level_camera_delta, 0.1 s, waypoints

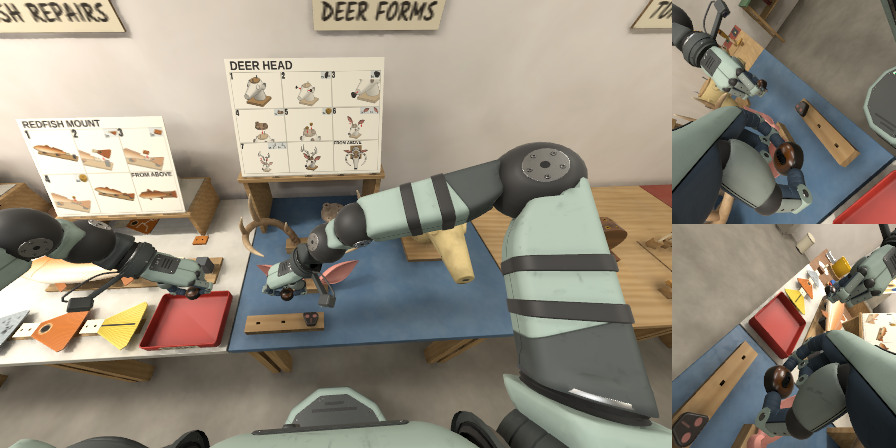R -110 492 221, 0 100 0, -100 0 -3, 16, tips 14 19 90, 14 58 91, 5 38 54, -8 36 48. L -304 464 211, 0 100 0, -100 0 -6, 16, tips 13 -19 91, 14 -58 91, 5 -38 54, -9 -36 48. Base. Head -3 48. Camera 685, 0 75 66, 100 0 0

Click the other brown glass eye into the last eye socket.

R513473501500501500485t499502499i500496499m500500500r500499501 L499500499500500500485t500497498i501503499m500500500r500501501
